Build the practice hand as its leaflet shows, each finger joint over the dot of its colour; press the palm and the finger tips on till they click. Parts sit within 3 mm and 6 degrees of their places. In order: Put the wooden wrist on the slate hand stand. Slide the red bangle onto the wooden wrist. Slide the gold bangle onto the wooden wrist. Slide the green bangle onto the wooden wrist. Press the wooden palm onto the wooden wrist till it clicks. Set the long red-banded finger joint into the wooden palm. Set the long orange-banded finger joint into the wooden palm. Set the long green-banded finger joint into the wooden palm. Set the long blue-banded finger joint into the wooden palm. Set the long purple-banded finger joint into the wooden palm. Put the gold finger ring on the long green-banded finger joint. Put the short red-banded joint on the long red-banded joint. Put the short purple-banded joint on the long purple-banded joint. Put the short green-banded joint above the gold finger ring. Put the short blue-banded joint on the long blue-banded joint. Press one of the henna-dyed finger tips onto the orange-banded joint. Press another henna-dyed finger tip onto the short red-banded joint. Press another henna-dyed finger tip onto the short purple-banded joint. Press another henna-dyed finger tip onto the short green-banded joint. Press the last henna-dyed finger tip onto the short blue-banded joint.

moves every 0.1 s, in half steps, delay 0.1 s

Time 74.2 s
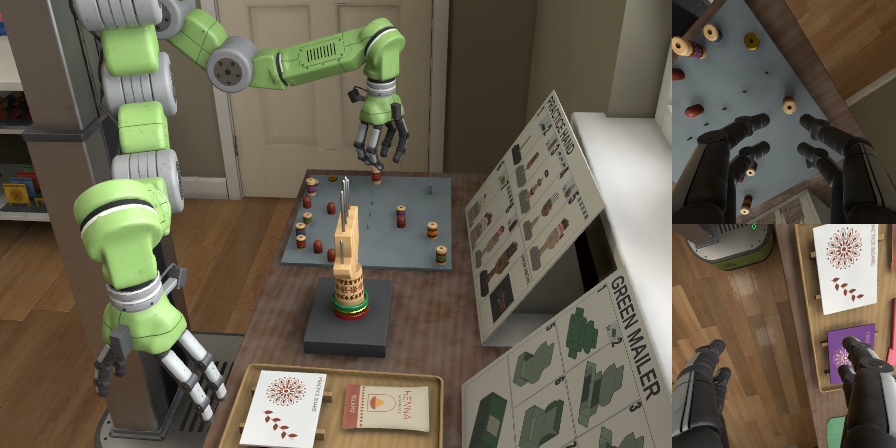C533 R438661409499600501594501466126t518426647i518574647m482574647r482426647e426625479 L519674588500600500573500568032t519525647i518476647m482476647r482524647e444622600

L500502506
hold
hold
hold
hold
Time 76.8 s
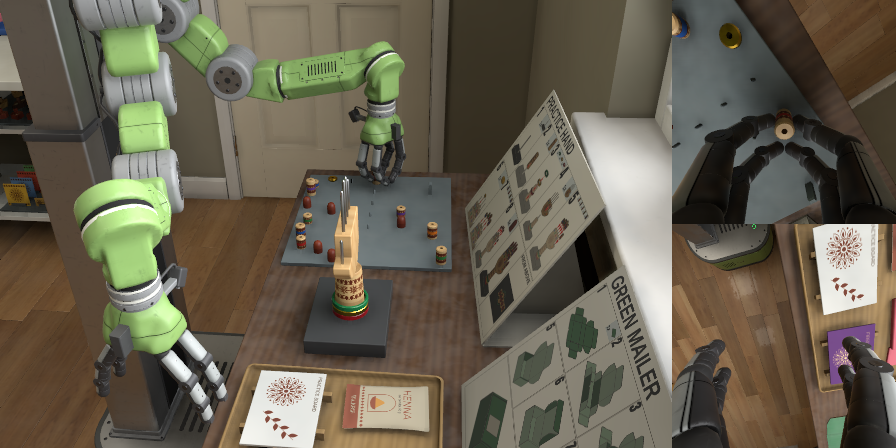C533 R438661409499600501594501466126t518426647i518574647m482574647r482426647e426625479 L519686590500600500573500568017t518516647i518483647m482494647r482509647e443626600

Lt500494498i500508497m500508495r500493496
Lt500491496i500513495m500513493r500488493
Lt500491496i500513495
L499498502
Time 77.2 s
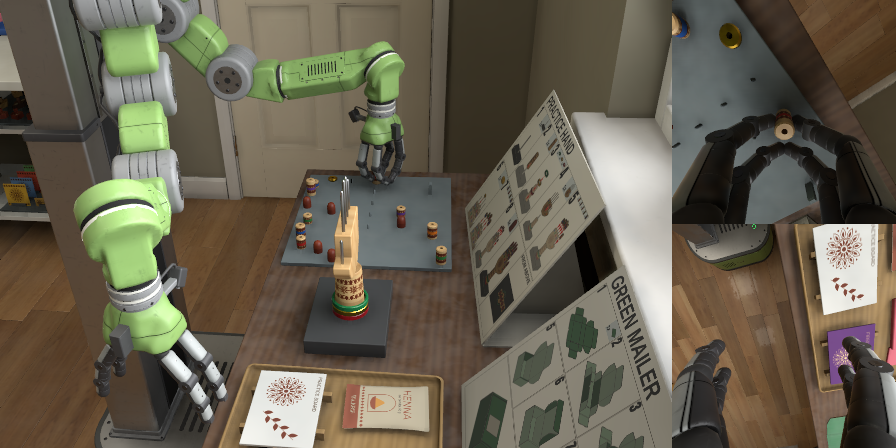C533 R438661409499600501594501466126t518426647i518574647m482574647r482426647e426625479 L519686590500600500573500568014t518514646i518484646m482495646r482507646e443626600

L499490502r500488495
L498480499
L496466491t501492497
L495452478
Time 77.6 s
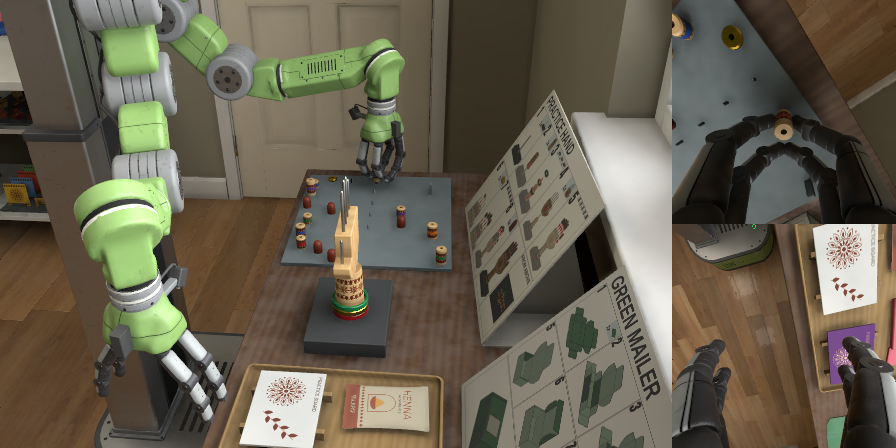C533 R438661409499600501594501466126t518426647i518574647m482574647r482426647e426625479 L519684590500600500573500568013t518514646i518484646m482495646r482507646e443626600

L491442456500504500500
L488436437499508502500
L485436422499510502500
L483438413499514502500
